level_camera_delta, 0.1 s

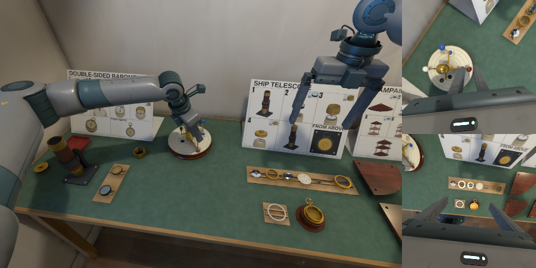R 325 318 401, 0 100 0, 99 0 -17, 128. L -16 503 541, 28 94 20, 58 0 -82, 26. Base. Head 10 42. Camera 622, 0 67 74, 100 0 0

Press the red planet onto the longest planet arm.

R500500500 L516457495496500506534 B500500500 E499500
